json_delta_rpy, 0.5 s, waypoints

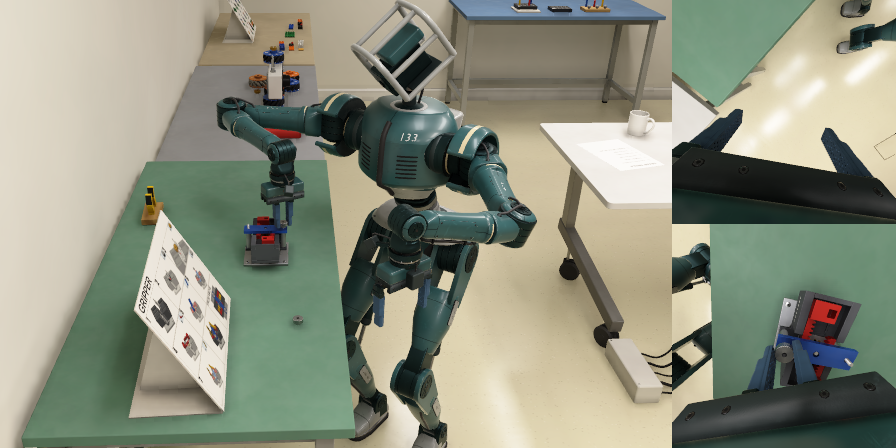R 306 -217 107, 1 0 -100, 91 -41 1, 24. L 551 325 174, 0 -1 -100, -96 28 0, 110. Base. Camera 1655 977 1046, -71 -53 -46, -60 80 1

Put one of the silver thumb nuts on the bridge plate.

{"right": {"position": {"x": -0.8, "y": -2.1, "z": -2.1}, "rotation": {"roll": 0.2, "pitch": 0.5, "yaw": -62.7}, "grip": 0.09}, "left": {"position": {"x": -1.0, "y": -0.2, "z": -0.5}, "rotation": {"roll": 0.1, "pitch": 0.0, "yaw": 0.0}}, "base": {"forward": 0.0, "left": -0.1, "turn_left": 0.0}}
